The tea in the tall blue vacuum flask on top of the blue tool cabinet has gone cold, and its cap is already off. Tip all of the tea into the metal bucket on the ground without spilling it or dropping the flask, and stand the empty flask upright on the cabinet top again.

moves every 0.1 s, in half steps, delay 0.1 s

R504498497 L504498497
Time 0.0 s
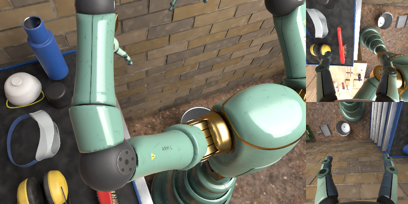C562 R530614384500600500406500467083t500451596i500549597e585601374 L481618335500600500594500533083t500550596i500451597e487597276

R504494497 L504494497
R504482497e498484498 L504482497e504480501
R504466497e500466498 L504466497e506460499
R506452497e497456494 L504452497e506448501
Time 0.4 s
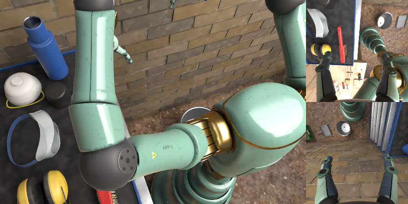C562 R530610384500600500406500467083t500451596i500549597e585597373 L481614335500600500594500533083t500550596i500451597e488593276

R504444497e492454489 L504444497e507446505
R504448497e492456491 L504446499e505448503
R504454497e495458495 L504454499e503452504
R504458499e497460496 L504458499e502454502
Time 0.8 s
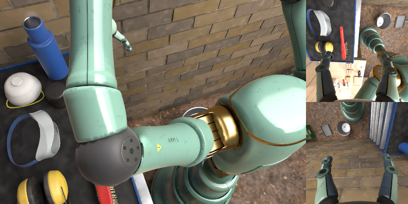C562 R530599383500600500406500467083t500450596i500549597e584587372 L481603335500600500594500533083t500550596i500451597e489581276

R504458499e495460495 L504456499e502454502
R504458499e495460497 L502456498e500456502
R504462499e498462500 L502462498e498458500
R504474499e503468504 L504474499e496464501
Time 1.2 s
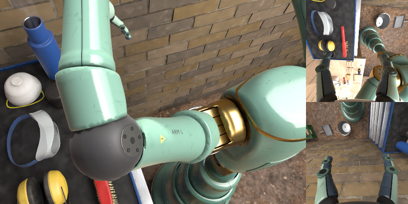C562 R530591384500600500406500467083t500450596i500549597e584578371 L481594335500600500594500533083t500550596i500451597e490572276

hold
hold
hold
hold
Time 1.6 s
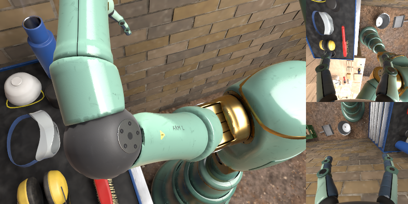C562 R530590384500600500406500467083t500450596i500549597e585576372 L481593335500600500594500533083t500550596i500451597e490570275

hold
R504498497 L502498500
L501502504504502499500
L498508513511508496500
L496514523517512493500e486512502
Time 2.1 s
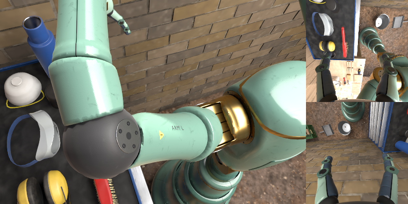C562 R530589384500600500406500467083t500450596i500549597e585576372 L480594337502600504595497531083t500550596i500451597e488571275

L492520534525516492500
L491526542531518489500e474522502
L489528553538522487500e472528503
L488530561547524488500e466536504
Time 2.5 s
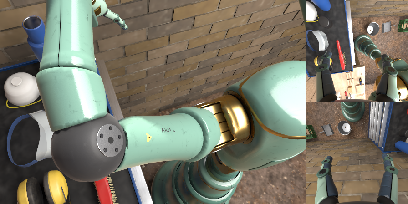C562 R530589384500600500406500467083t500450596i500549597e585576372 L478599346512596525598484515083t500550596i500451597e483576276

L487532567553524489500e462546504
L488528573559522490500e460552505
L486526575563518491500e461560507
L483524578568514494500e461566509
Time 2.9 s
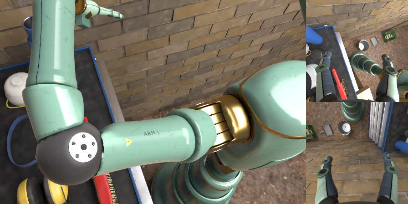C562 R530589384500600500406500467083t500450596i500549597e585576372 L474606363526576559596475490083t500550596i500451597e475587277

L481520576573508498500e463572510
L478516573575500499500e466578512
L473514566575490501500e470584515
L467516558572480504500e475588519
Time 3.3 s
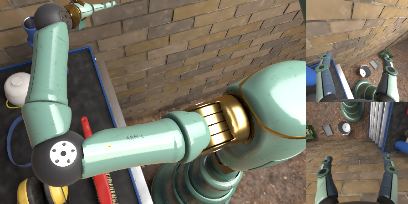C562 R530589384500600500406500467083t500450596i500549597e585576372 L469609380527534590596484478083t500550596i500451597e468603279

L463518547568472507500
L459524535562462508500
L457530524556452505500
L457540511545446504500e502592522
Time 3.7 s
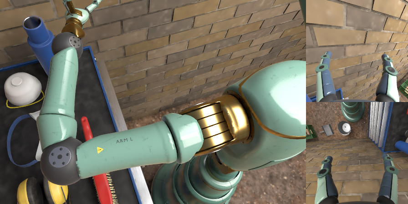C562 R530589384500600500406500467083t500450596i500549597e585576372 L459614389500490600600495500083t500550596i500451597e465622283

L461548499535440504500e510596523
L466558490524436500500
L473564482514436498500e520584525
L482570477505438495500
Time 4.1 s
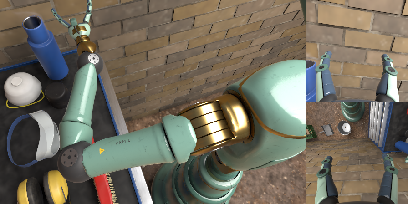C562 R530589384500600500406500467083t500450596i500549597e585575372 L450626387457472586590492543083t500550596i500451597e468640287

L491574471499440492500
L501572467492444491500
L506570466486448490500
L513566467484454489500
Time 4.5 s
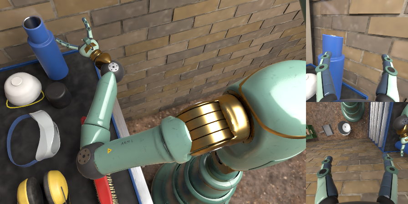C562 R530589384500600500406500467083t500450596i500549597e585575372 L449643381424480562564490576083t500550596i500451597e474654292

L519560468482460487500
L523552470482468487500
L522542474484474489500
L519532479486480490500
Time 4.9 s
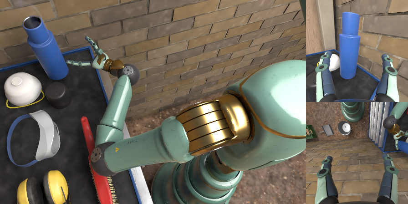C562 R530589384500600500406500467083t500450596i500549597e585575372 L452655374410495542543497590083t500550596i500451597e480662294

L516522485491486493500
L512514490495490497500
L507506495498496498500
hold
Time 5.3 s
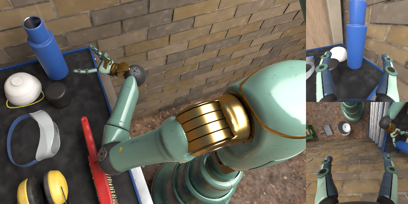C562 R530589384500600500406500467083t500450596i500549597e585575372 L454659372407500536536500593083t500550596i500451597e482665295

L502496498500500500500
hold
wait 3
L506496497
hold
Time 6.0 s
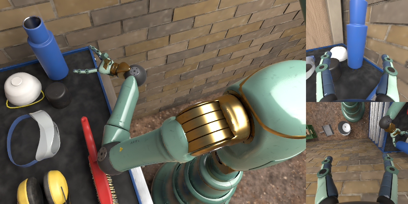C562 R530589384500600500406500467083t500450596i500549597e585575372 L454659372407500536536500593083t500550596i500451597e482664295

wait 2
Lt500502499i500498499
Lt500509496i500491496
Lt500517489i500483489
Lt500519485i500480485
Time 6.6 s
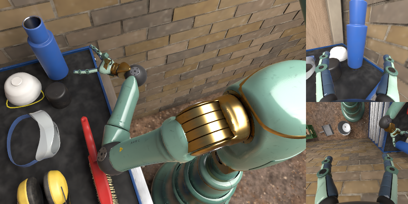C562 R530589384500600500406500467083t500450596i500549597e585575372 L455658372407500536536500593083t500558592i500443593e482664295

Lt500515487i500484487
hold
hold
hold
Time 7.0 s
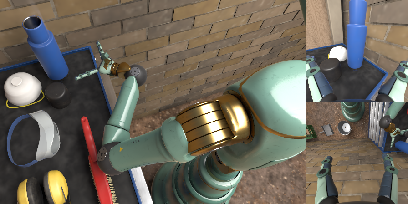C562 R530589384500600500406500467083t500450596i500549597e585575372 L455658372407500536536500593083t500573579i500428581e482664295

hold
L498498500
L492498501
L485498505
L475500508
L466502512
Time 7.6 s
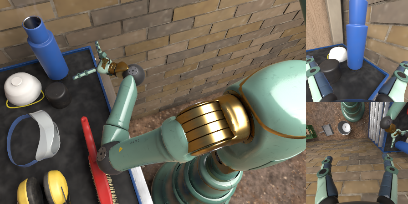C562 R530589384500600500406500467083t500450596i500549597e585575372 L452659373407500536536500593083t500573579i500428581e481664296

L460502515
L456502516
L454502516
L452502516
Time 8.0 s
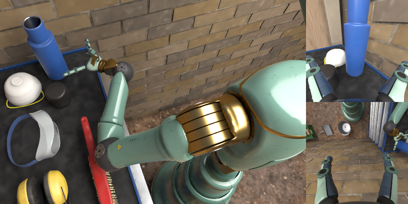C562 R530589384500600500406500467083t500450596i500549597e585575372 L442660377407500536536500593083t500573579i500428581e480662299

L452500518
L454500518
L458500515
L466500512
